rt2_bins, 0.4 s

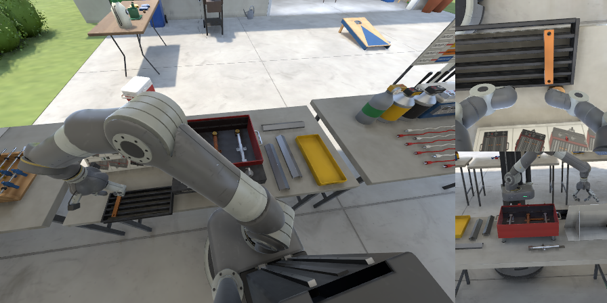R 351 555 144, 0 0 -100, 24 97 0, 32, tips 0 -29 158, 30 124 157, 0 26 160, -30 125 157. Base. Head -15 55. Camera 9 139 774, 55 -15 -82, -26 -97 0

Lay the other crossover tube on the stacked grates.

0 138 65 153 129 129 83 201 128 128 128 128 128 128 128 128 128 128 128 128 128 128 128 128 128
